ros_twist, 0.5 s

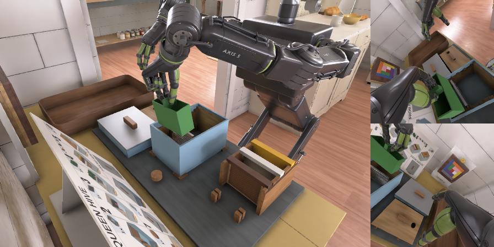R 440 -249 240, 0 0 -100, 100 0 0, 96, tips 15 -12 123, 23 106 124, 6 106 125, -10 40 66, -21 39 60. L 575 -5 241, -3 9 -100, -1 100 9, 8, tips 15 -35 124, 24 -58 125, 7 -58 125, -11 -42 56, -22 -42 51. Base. Camera 909 446 549, -54 -62 -57, -75 66 0

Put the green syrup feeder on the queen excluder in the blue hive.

right_twist: {linear: {x: 0.000, y: 0.000, z: 0.000}, angular: {x: 0.00, y: 0.00, z: 0.00}}
right_gripper: {position: 0.096}
right_thumb: {thumb_x: 0.000, thumb_y: 0.000, thumb_z: 0.000}
right_index: {index_x: 0.000, index_y: 0.000, index_z: 0.000}
right_middle: {middle_x: 0.000, middle_y: 0.000, middle_z: 0.000}
right_ring: {ring_x: 0.000, ring_y: 0.000, ring_z: 0.000}
right_little: {little_x: 0.000, little_y: 0.000, little_z: 0.000}
left_twist: {linear: {x: 0.016, y: 0.000, z: -0.039}, angular: {x: 0.01, y: 0.02, z: -0.01}}
left_gripper: {position: 0.000}
left_thumb: {thumb_x: 0.000, thumb_y: 0.000, thumb_z: 0.000}
left_index: {index_x: 0.000, index_y: 0.000, index_z: 0.000}
left_middle: {middle_x: 0.000, middle_y: 0.000, middle_z: 0.000}
left_ring: {ring_x: 0.000, ring_y: 0.000, ring_z: 0.000}
left_little: {little_x: 0.000, little_y: 0.000, little_z: 0.000}
cmd_vel: {linear: {x: 0.000, y: 0.000}, angular: {z: 0.000}}
